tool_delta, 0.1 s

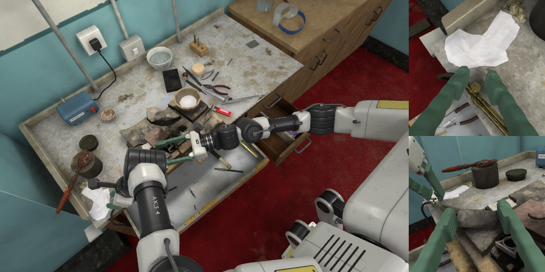R -186 749 336, -97 10 -21, -21 2 98, 58. L -336 771 180, -58 82 -4, 6 9 99, 23. Camera 808, -3 88 48, 100 4 0

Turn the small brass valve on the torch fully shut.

R500500500500500500490 L500501500500500500485
